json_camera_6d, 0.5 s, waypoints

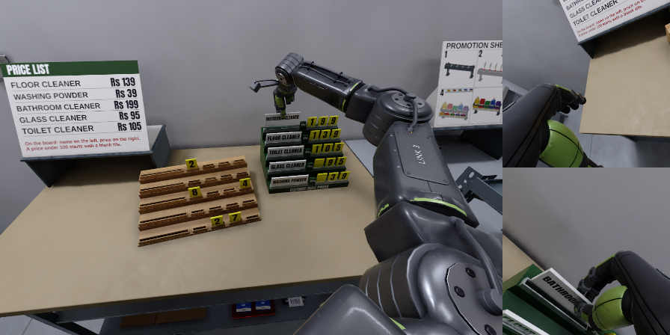R 117 -199 765, 21 69 70, -14 -69 72, 1, tips 15 38 124, 24 54 125, 6 54 125, -10 43 56, -22 42 51. L -474 114 227, 0 77 64, 59 52 -62, 96, tips 15 12 123, 21 -106 124, 4 -106 125, -13 -107 122, -28 -104 102. Base. Head -36 40. Camera 570, 0 -76 -64
{"right": {"position": [0.117, -0.199, 0.765], "rotation": [-0.968, 0.246, 0.048, -0.139, -0.685, 0.715], "gripper": 0.001, "thumb": [0.015, 0.038, 0.124], "index": [0.024, 0.054, 0.125], "middle": [0.006, 0.054, 0.125], "ring": [-0.010, 0.043, 0.056], "little": [-0.022, 0.042, 0.051]}, "left": {"position": [-0.474, 0.114, 0.227], "rotation": [0.811, -0.377, 0.448, 0.585, 0.521, -0.621], "gripper": 0.096, "thumb": [0.015, 0.012, 0.123], "index": [0.021, -0.106, 0.124], "middle": [0.004, -0.106, 0.125], "ring": [-0.013, -0.107, 0.122], "little": [-0.028, -0.104, 0.102]}, "base": [0.000, 0.000, 0.000], "head": [-0.625, 0.698]}

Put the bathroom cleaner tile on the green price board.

{"right": {"position": [0.115, -0.190, 0.770], "rotation": [-0.957, 0.283, 0.070, -0.150, -0.685, 0.713], "gripper": 0.000, "thumb": [0.016, 0.047, 0.121], "index": [0.023, 0.049, 0.123], "middle": [0.005, 0.049, 0.123], "ring": [-0.011, 0.043, 0.055], "little": [-0.021, 0.041, 0.051]}, "left": {"position": [-0.474, 0.115, 0.228], "rotation": [0.811, -0.378, 0.447, 0.586, 0.521, -0.621], "gripper": 0.096, "thumb": [0.015, 0.012, 0.123], "index": [0.021, -0.106, 0.124], "middle": [0.004, -0.106, 0.125], "ring": [-0.013, -0.107, 0.122], "little": [-0.028, -0.104, 0.102]}, "base": [0.000, 0.000, 0.000], "head": [-0.625, 0.698]}
